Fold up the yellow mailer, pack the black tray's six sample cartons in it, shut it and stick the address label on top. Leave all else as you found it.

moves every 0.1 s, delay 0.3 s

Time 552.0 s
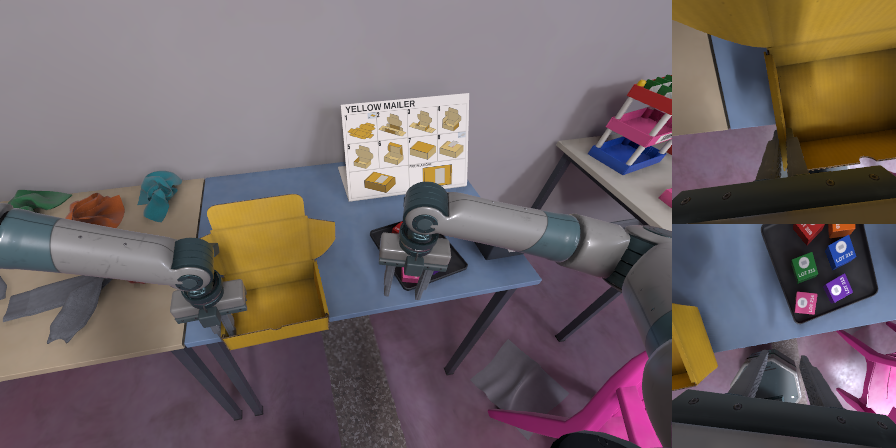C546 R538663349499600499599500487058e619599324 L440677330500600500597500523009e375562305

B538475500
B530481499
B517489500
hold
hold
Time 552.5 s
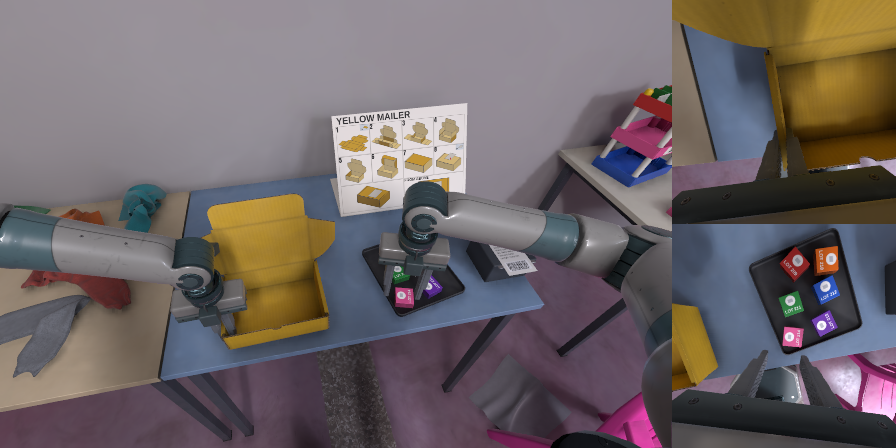C547 R538664348499600499599501487058e619599323 L440678329499600500597501523009e375562304

L499499498
hold
hold
hold
hold
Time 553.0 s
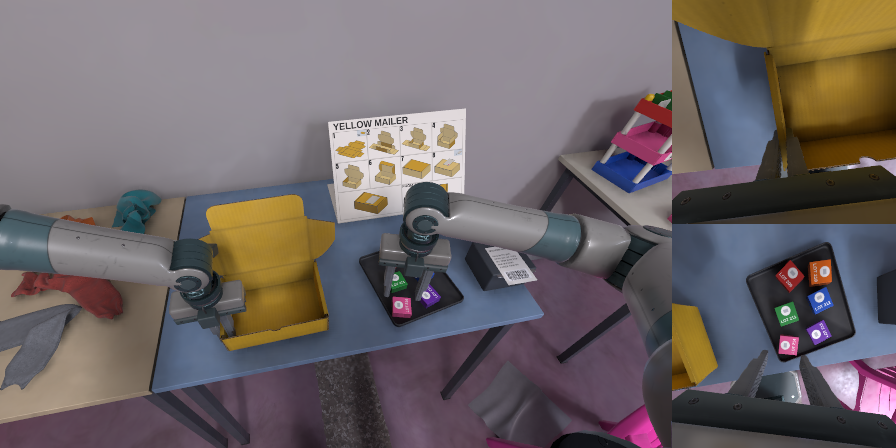C546 R538663349500600500599500487058e619599324 L440677330500600501597500523009e375563305

hold
hold
hold
hold
R502507501500499500500 L500502499
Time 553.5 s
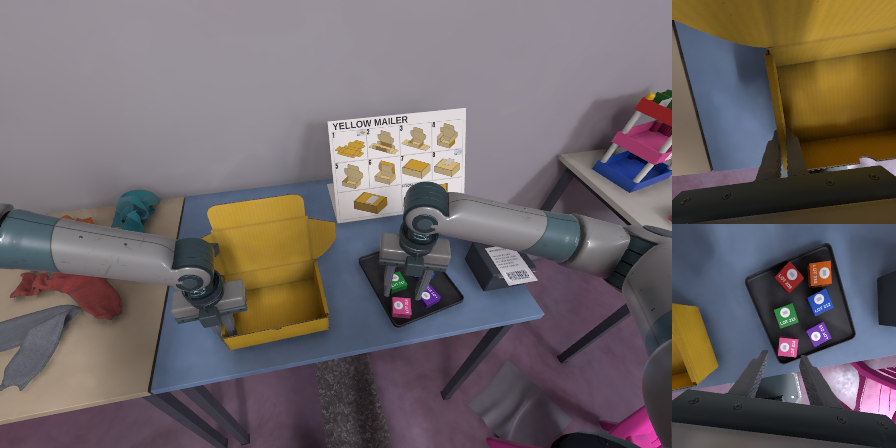C546 R538663349499600499599501487058e619599323 L440678329500600500597500523009e375562304

R504515502500497500500 L500505499
R506527504501496500500 L500507499
R507534505501496500500 L501507499
R505534503501497500500 L500505499
R502527501 L500502499500500500517
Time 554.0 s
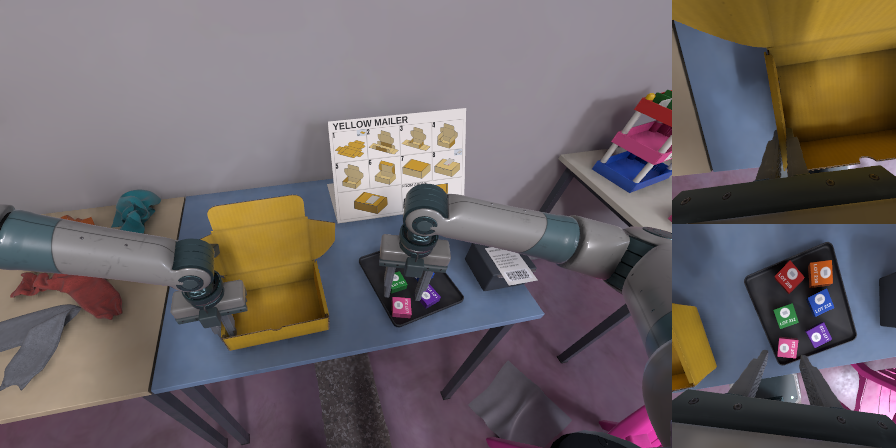C546 R539667349500600499599500489058e619601322 L440679329500600500597500523009e375564304

R500518499 L499501499
R500512499
hold
R500502499500500500478 L500498499
L500490499
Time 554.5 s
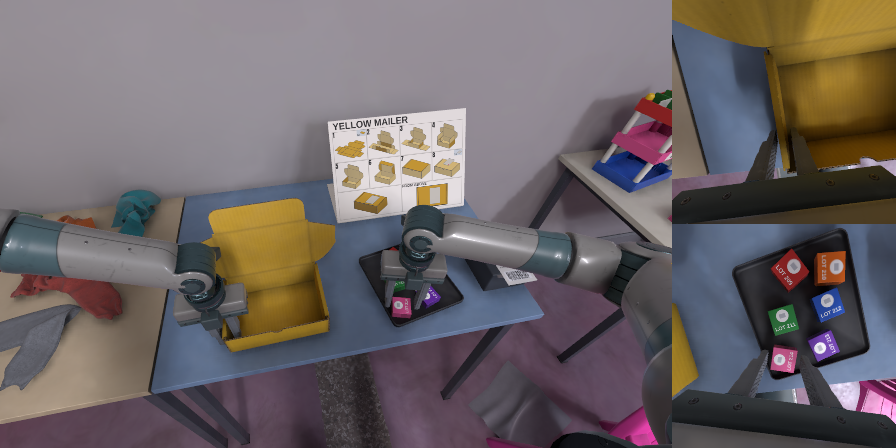C546 R540679351500600500600500493058e619605319 L440681329500600500597500523026e375565304

L500483499
L500485500
L500492499
hold
hold
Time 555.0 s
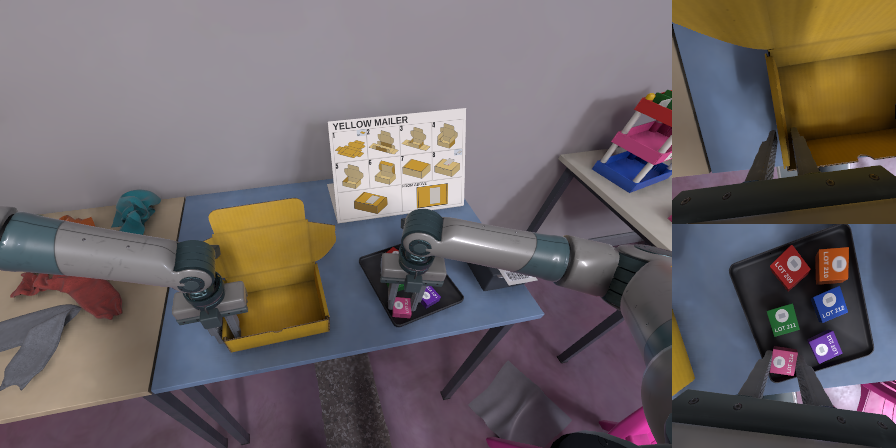C546 R541680351499600500600500493042e619605319 L440678330500600500597500523026e375563304

hold
R499489500 L499476498
R498478500 L497455498500499500524
R492463499 L491444501501495499500
R483456497500498500500 L482449503500489498500e480465482
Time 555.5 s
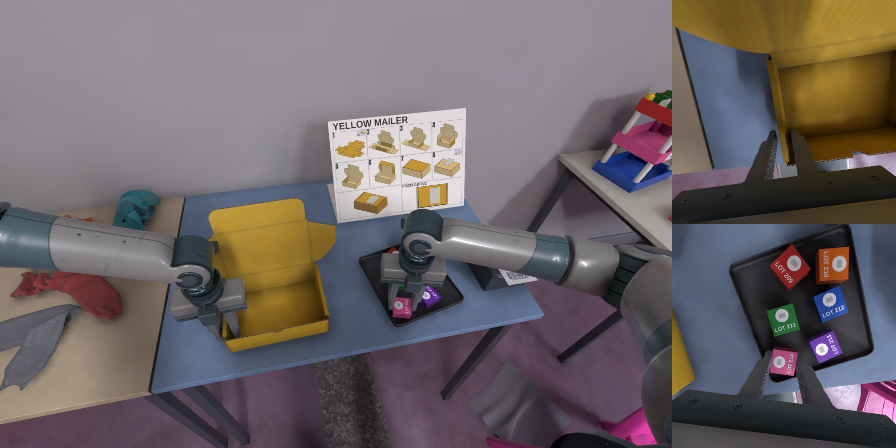C546 R540680351500600500600500493042e619605319 L440675329500600500597500523026e374561304

R464462498500496500500 L468455508499480496500
R446473499500494500500e453501532 L456459513499472495500
R430483500500493499500 L447460515499466494500
R421487500500492499500 L444460515499464493500
R417489500500492500500 L446461513499465494500
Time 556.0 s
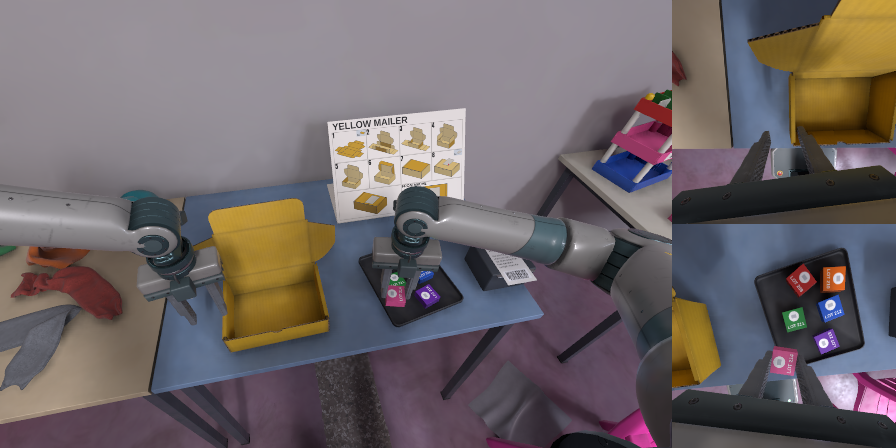C546 R529665351499600500600501496042e611602327 L430653332503600500590497543050e363546294

R416491500501492501500 L453465511499469495500
R417491500501492501500 L465472508499476496500e485491474
R418492500501491501500 L478481505499484497500
R418492500501491501500 L489489503500492499500
R418493500501492501500e419489506
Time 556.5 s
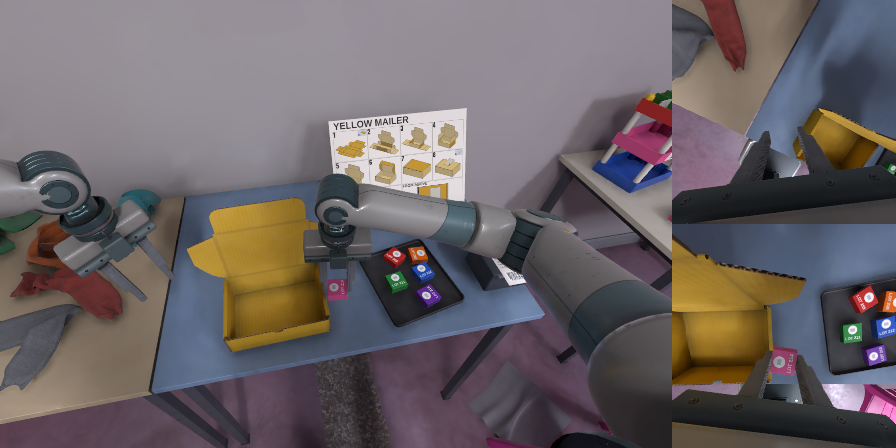C546 R494660351500600500600500509042e577605340 L409637338512599503558491581050e350541274

R422494500501492501500e423486502
R431496500501493501500
R449510499501495501500
R467525499501497501500
R485540500
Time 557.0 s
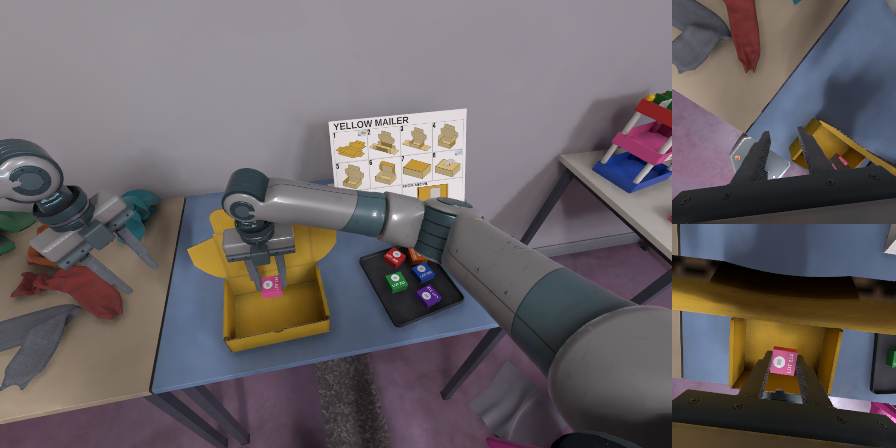C546 R461658351500600499598500520042e548602342 L406635339513599504552490585050e349540272

R495546502
R501542501
R502532501
R502522500
R501514500
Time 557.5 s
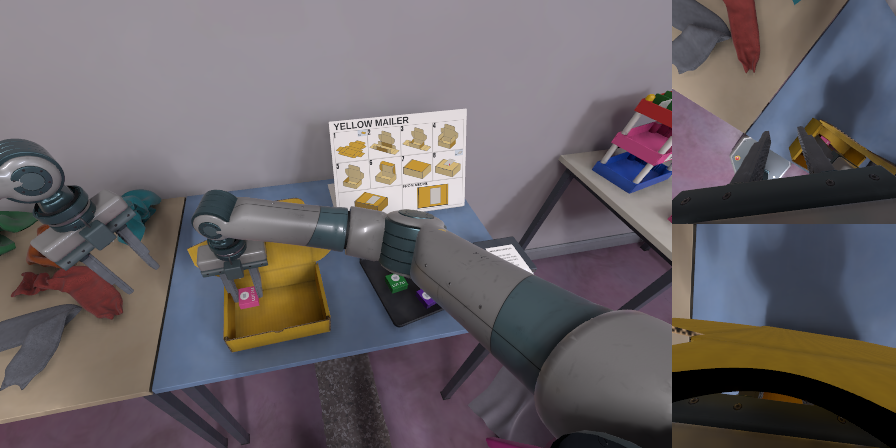C546 R449673351500600500597500524042e533606337 L406635339513599504552490585050e349540272

R501508499
R501503499500500501514
R502500499500500500508
hold
hold
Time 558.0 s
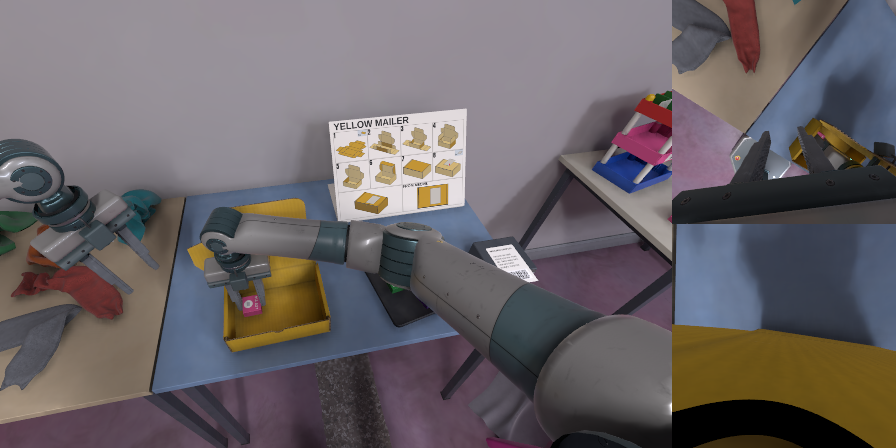C546 R449680351500600500597500524042e533609335 L406635339513599504552490585050e349540272

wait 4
R502498500 L503498499
R503498500
hold
hold
hold
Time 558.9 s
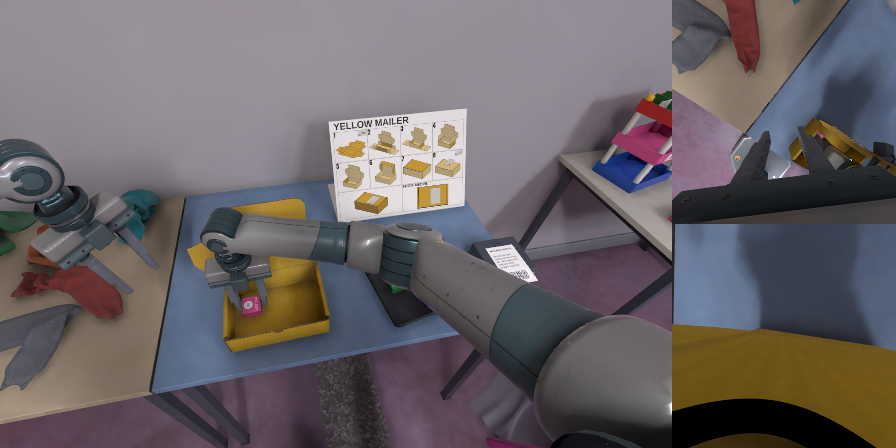C546 R449680351500600500597500524050e533609335 L406635339513599504552490585050e349540272

hold
R501491500
R501480500e501489507
R502462500
R504450499
R511450499500499500500
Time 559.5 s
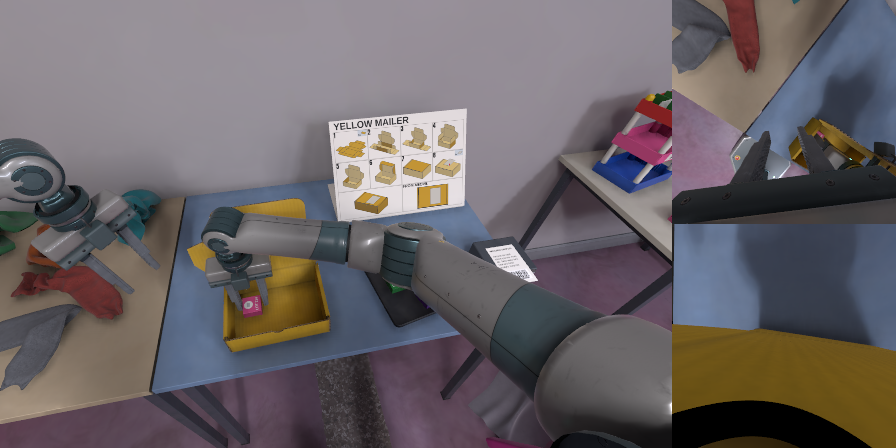C546 R450679351500600500597500524050e534609335 L407634339513599504552490585050e349539272

R522462499500498500505
R542479500499497500500
R560492502499496500503
R573500502499495500500e570502505
R580504502500494500500e576501501
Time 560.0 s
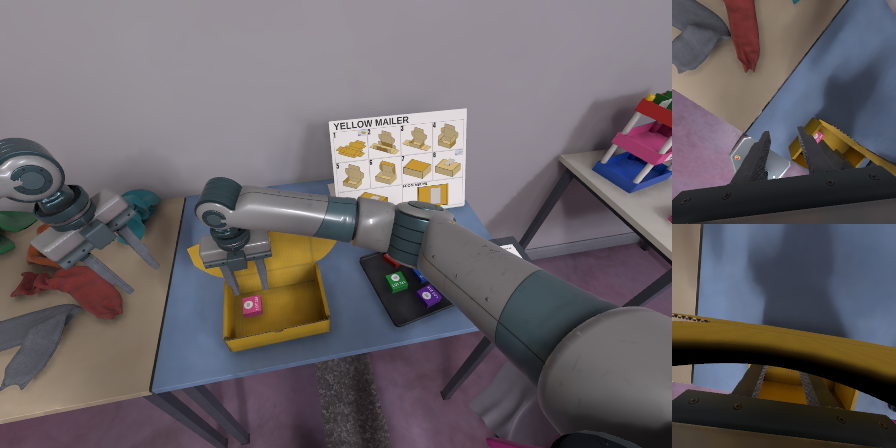C546 R455660351499600501597500525055e541602341 L407634339513599504552490585050e350539272

R582506501500494500500e578500496
R582507500499494500500e578499491
R581506501499495499500e576496487
R581506502499495499500e575492483
R581505502500494499500
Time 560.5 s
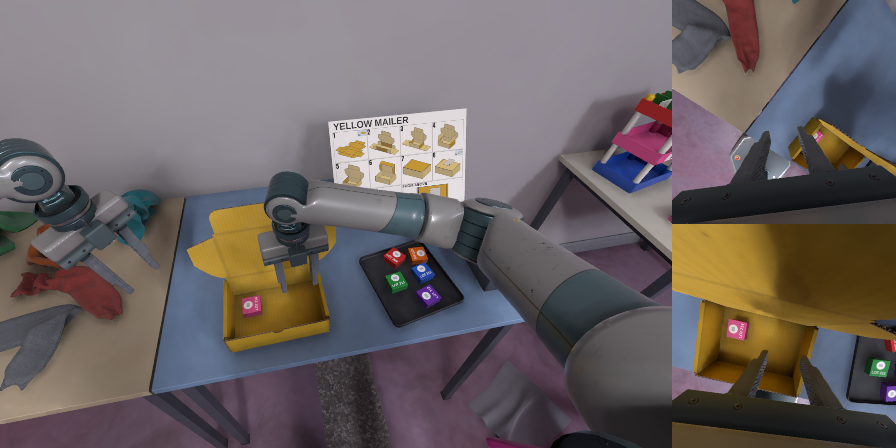C546 R487661353499600501594501533058e575602341 L406634339513599504552490585050e349540272

R581504502500494500500
R581504502499494500500
R580503503499495500500
R577504502500495500500
R572505501500495500500
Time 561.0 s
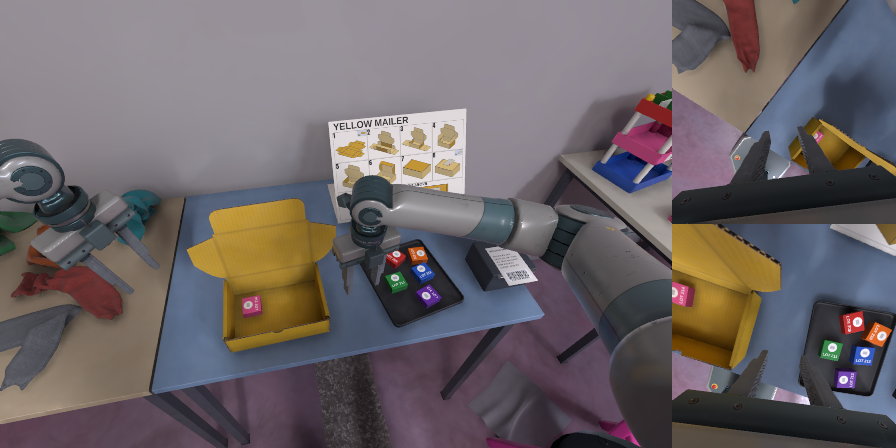C546 R523664354499600500591501542058e609598331 L406634339513599504552490585050e349540272

R557504500500496499500
R540502500
R521500500500499499500
hold
hold
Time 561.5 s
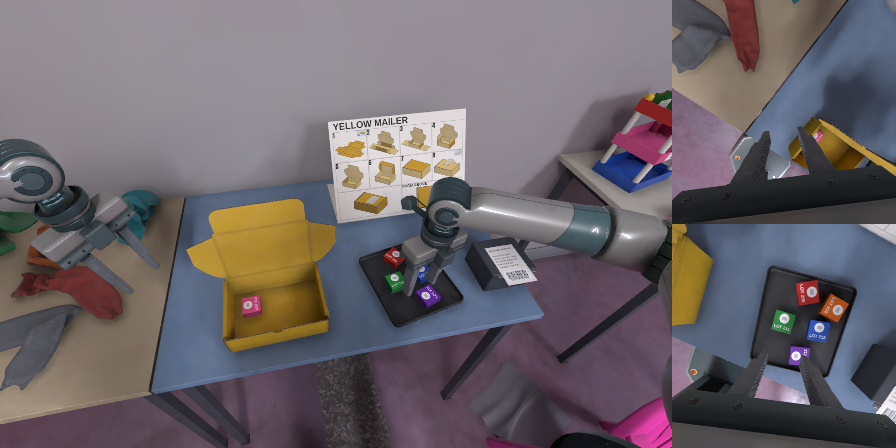C546 R553666356499600500588501548058e631590318 L406634339513599504552490585050e348540272

R501499499500500500500
hold
hold
hold
hold
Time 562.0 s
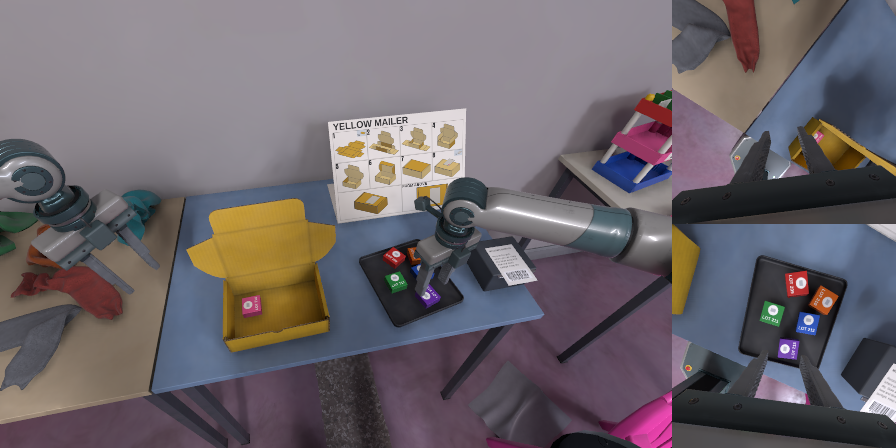C546 R557666356499600500587501549058e633589317 L406634339513599504552490585050e349540272

R499500499
hold
R499500499
hold
hold
R501506501500499500500
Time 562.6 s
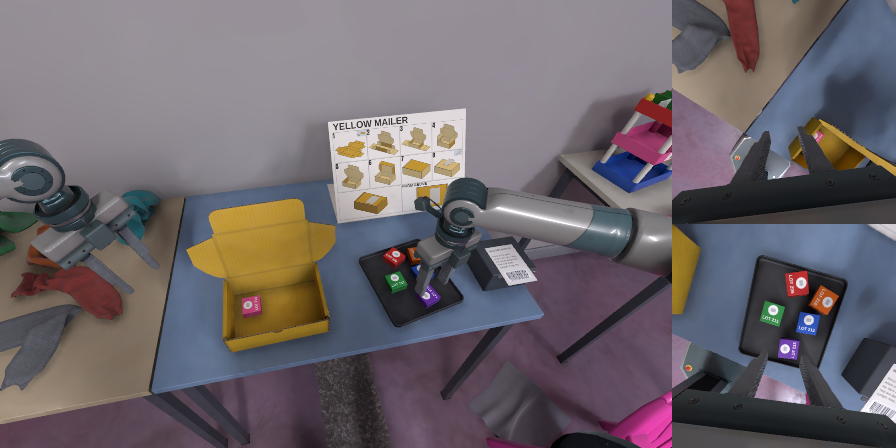C546 R557666356499600500587501549058e632589317 L406634339513599504552490585050e349540272

R502515504
R502526505500499500500e495508502
R501532505
R501530503501499500500
R501525501
R500517499
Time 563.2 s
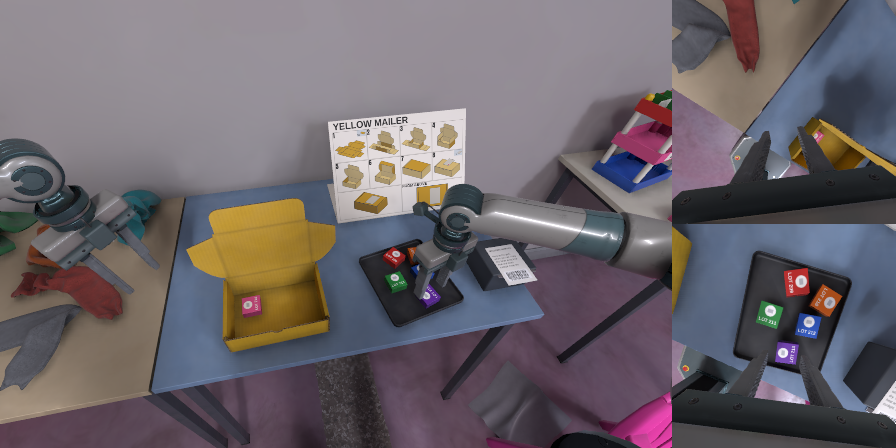C546 R557672357499600499587501550058e632591317 L406634339513599504552490585050e349539272

R500512498
hold
R500502499
hold
R500499499500500500478
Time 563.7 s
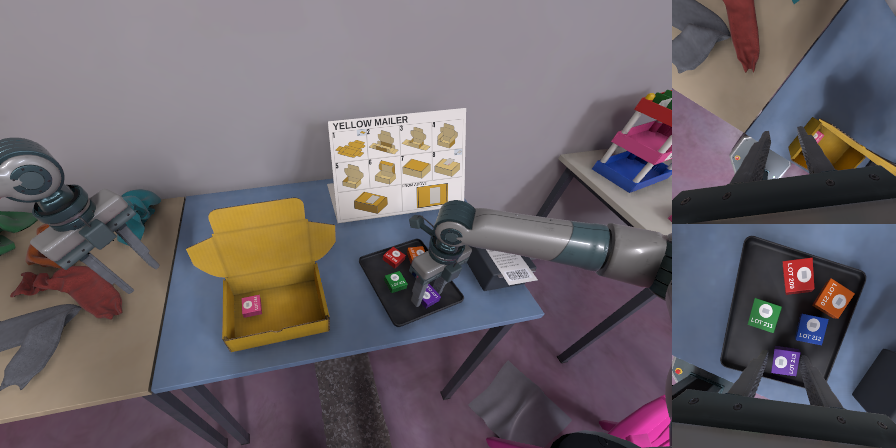C546 R557682358499600500586501550058e630595317 L406634339513599504552490585050e349539272

hold
hold
hold
R500499500500500500493
R500499500500500500504
hold
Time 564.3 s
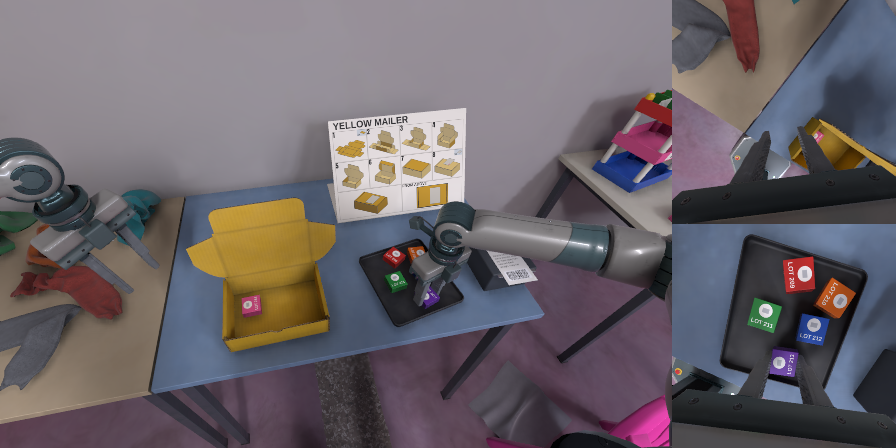C546 R557682358499600500586501550042e630595316 L406634339513599504552490585050e349539272

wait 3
R501491499
R500481499
R496466499
R488457498500501500500
R472460498500502500500
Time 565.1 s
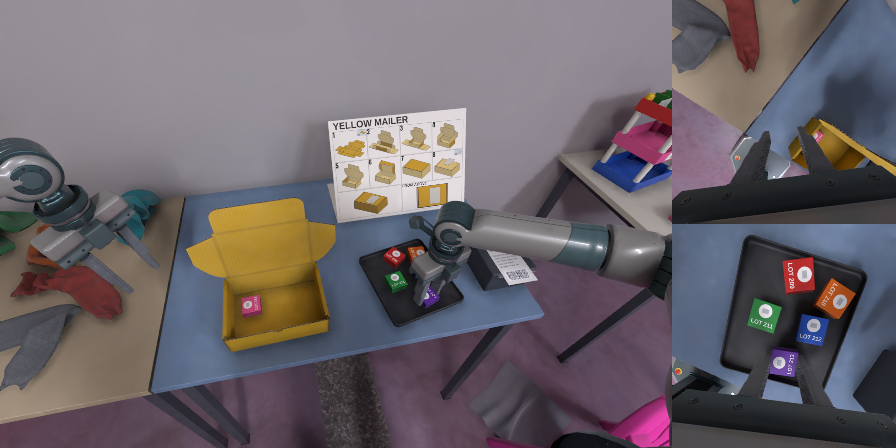C546 R557680358499600500586501550042e630594316 L406634339513599504552490585050e349539272

R455469498499504500500
R439480498499505500500e454511534
R429486499500506500500e443513537
R423491497500507500500
R421493496500507500500
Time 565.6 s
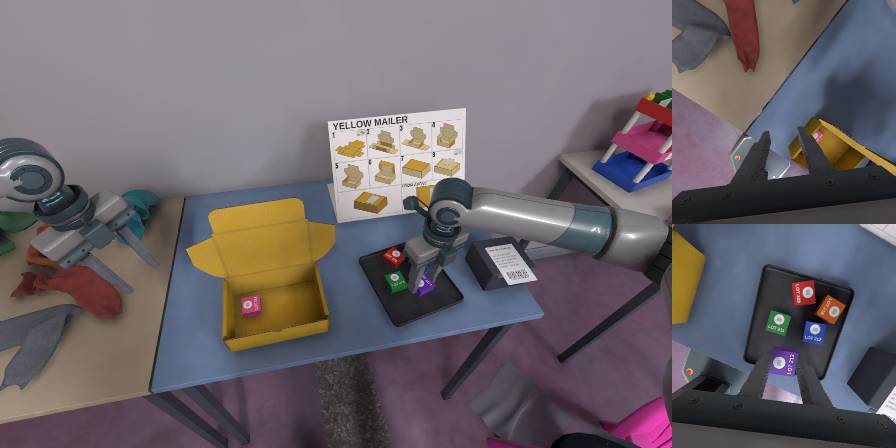C546 R549666358499600500588501548042e626592322 L406634339513599504552490585050e348539272

R420494495501507500500
R420494495501506501500
R419494495501506501500
R419492496500507501500
R420492496500507500500e420501513
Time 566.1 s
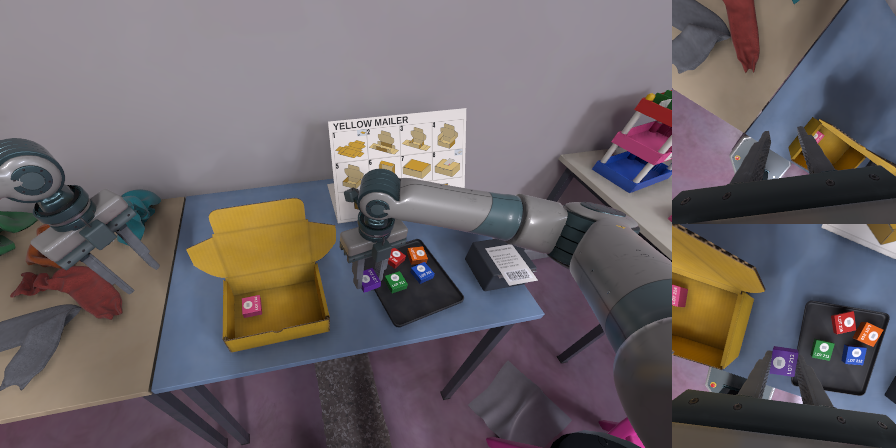C546 R512662356499600500593501538042e592600338 L406634339513599504552490585050e349539272

R423493495501507500500e423498509
R434497495501506501500
R447504496501504501500
R467519497501503501500
R483534498
